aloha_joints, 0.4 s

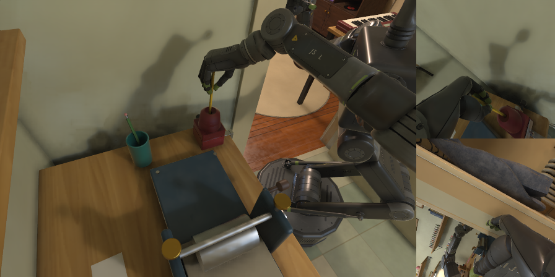R joints 43 30 2 133 -80 63 -90, 347 -83 315, -38 91 17, 92 39 -8, 96, tips 15 -12 123, 21 106 124, 4 106 125, -13 107 122, -28 104 102. L joints -7 119 35 117 84 -62 57, 488 330 226, 18 4 -98, -97 -14 -18, 0, tips 16 -39 124, 21 -52 125, 4 -54 126, -13 -48 122, -28 -50 109. Torso joints 205. Camera 328 832 615, 20 -62 -76, -93 -37 6
[-0.125, 2.084, 0.607, 2.037, 1.472, -1.091, 1.003, 0.00, 0.016, -0.039, 0.124, 0.021, -0.052, 0.125, 0.004, -0.054, 0.126, -0.013, -0.048, 0.122, -0.028, -0.050, 0.109, 0.759, 0.527, 0.036, 2.316, -1.395, 1.106, -1.572, 1.00, 0.015, -0.012, 0.123, 0.021, 0.106, 0.124, 0.004, 0.106, 0.125, -0.013, 0.107, 0.122, -0.028, 0.104, 0.102, 0.205]

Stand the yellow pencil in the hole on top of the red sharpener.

[-0.131, 2.077, 0.598, 2.051, 1.451, -1.083, 1.019, 0.00, 0.014, -0.042, 0.123, 0.021, -0.052, 0.124, 0.004, -0.050, 0.124, -0.012, -0.049, 0.122, -0.028, -0.050, 0.109, 0.759, 0.528, 0.036, 2.316, -1.395, 1.106, -1.573, 1.00, 0.015, -0.012, 0.123, 0.021, 0.106, 0.124, 0.004, 0.106, 0.125, -0.013, 0.107, 0.122, -0.028, 0.104, 0.102, 0.205]
